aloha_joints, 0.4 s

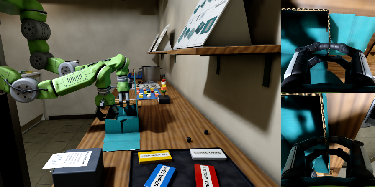R joints -17 -6 45 67 58 -127 -116, 482 -17 38, 1 22 -98, -100 -2 -2, 0, tips 18 -8 128, 18 7 127, -18 8 127, -18 -8 129. L joints -9 4 53 46 44 -126 -34, 562 124 62, 4 0 -100, -4 100 0, 0, tips 18 9 130, 18 -3 129, -18 -5 127, -18 5 127. Torso joints 739. Base. Camera 649 -911 361, 0 98 -21, 100 -1 -3
[-0.154, 0.078, 0.927, 0.797, 0.771, -2.199, -0.598, 0.00, 0.018, 0.009, 0.130, 0.018, -0.003, 0.129, -0.018, -0.005, 0.127, -0.018, 0.005, 0.127, -0.303, -0.098, 0.789, 1.165, 1.005, -2.223, -2.020, 0.00, 0.018, -0.008, 0.128, 0.018, 0.007, 0.127, -0.018, 0.008, 0.127, -0.018, -0.008, 0.129, 0.739, 0.000, 0.000, 0.000]

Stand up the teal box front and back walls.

[-0.149, 0.137, 0.899, 0.698, 0.820, -2.252, -0.574, 0.00, 0.018, 0.005, 0.128, 0.018, 0.002, 0.126, -0.018, 0.002, 0.126, -0.018, -0.003, 0.126, -0.304, -0.086, 0.764, 1.151, 0.987, -2.200, -2.030, 0.00, 0.018, 0.002, 0.121, 0.018, -0.013, 0.116, -0.018, -0.011, 0.116, -0.018, 0.013, 0.114, 0.737, 0.000, 0.000, 0.000]
